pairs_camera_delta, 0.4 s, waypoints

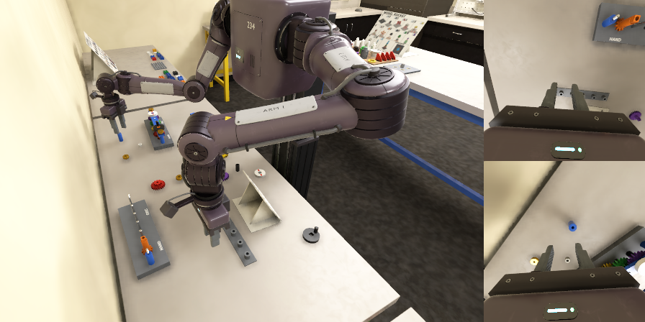R -546 -147 1214, 0 80 60, 24 -59 77, 43. L -73 181 655, -1 80 60, -49 -52 69, 28. Base. Camera 699, 0 -80 -60

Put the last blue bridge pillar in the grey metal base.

R: position x=-25 y=-15 z=+21 rotation rx=+0.0 ry=+1.3 rz=+1.0 grip=+3 | L: position x=+0 y=+0 z=+0 | base forward=+0 left=+0 turn_left=+0.0
